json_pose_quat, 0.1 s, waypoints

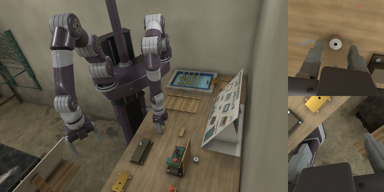R 322 -433 297, 0 0 -100, 0 -100 0, 94. L 256 -13 48, 0 0 -100, 49 -87 0, 46. Base. Camera 956 -471 904, -71 39 -59, 57 81 -15
{"right": {"position": [0.322, -0.433, 0.297], "rotation": [0.000, -1.000, 0.000, 0.001], "gripper": 0.094}, "left": {"position": [0.256, -0.013, 0.048], "rotation": [0.000, -0.967, -0.255, 0.002], "gripper": 0.046}, "base": [0.000, 0.000, 0.000]}

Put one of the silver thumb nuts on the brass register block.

{"left": {"position": [0.257, -0.013, 0.048], "rotation": [0.000, -0.967, -0.256, 0.001]}}
